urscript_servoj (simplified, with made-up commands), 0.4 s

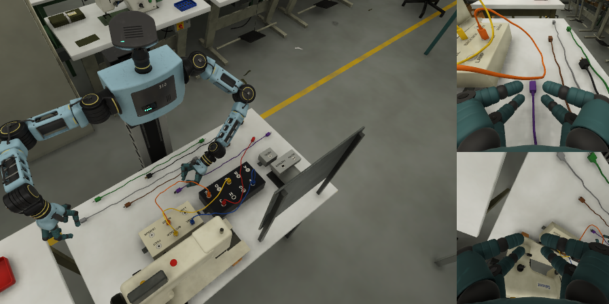R joints 94 101 -82 98 100 -89 -127, 390 -522 297, 21 15 -97, -57 82 0, 20, tips 19 -19 109, 19 18 108, -19 21 131, -19 -21 131. L joints 50 42 -95 102 -63 21 -165, 357 -42 62, -1 -87 -50, -100 1 0, 24, tips 19 20 109, 19 -20 109, -19 -21 131, -19 22 131. Torso joints 761. Base. Camera 959 -329 1306, -41 38 -83, 61 79 6
right: servoj([1.6362, 1.7669, -1.4384, 1.7181, 1.7452, -1.5552, -2.2126])
right: rq_move(209)
right: set_thumb([0.019, -0.019, 0.109])
right: set_index([0.019, 0.018, 0.108])
right: set_middle([-0.019, 0.021, 0.131])
right: set_ring([-0.019, -0.021, 0.131])
left: servoj([0.8781, 0.7335, -1.6588, 1.7823, -1.1020, 0.3580, -2.8733])
left: rq_move(201)
left: set_thumb([0.019, 0.020, 0.109])
left: set_index([0.019, -0.020, 0.109])
left: set_middle([-0.019, -0.021, 0.131])
left: set_ring([-0.019, 0.022, 0.131])
set_torso([0.761])
set_base([0.000, 0.000, 0.0000])

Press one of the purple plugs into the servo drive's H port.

right: servoj([1.6366, 1.7677, -1.4380, 1.7205, 1.7458, -1.5556, -2.2112])
right: rq_move(208)
right: set_index([0.019, 0.018, 0.109])
left: servoj([0.9127, 0.6021, -1.7269, 1.7098, -1.1740, 0.2806, -2.7626])
left: rq_move(202)
